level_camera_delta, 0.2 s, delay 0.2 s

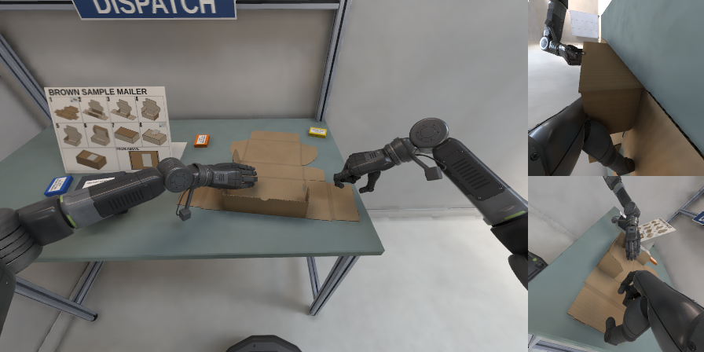R 247 446 399, -12 99 2, -99 -12 12, 29, tips 15 15 113, 16 76 108, 6 43 73, -10 40 65, -21 39 59. L -92 492 478, 12 69 71, -99 4 13, 96, tips 15 10 122, 21 -101 125, 4 -106 125, -13 -107 122, -28 -104 102. Base. Head -1 42. Camera 507, 0 70 71, 100 0 0

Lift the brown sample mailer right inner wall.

R517554505500499498501t500501495i499502499m500500501r500500501l500500501 L497513498500500502487t504499500i505510502m500500500r500500500l500500501 B500500500 E500500
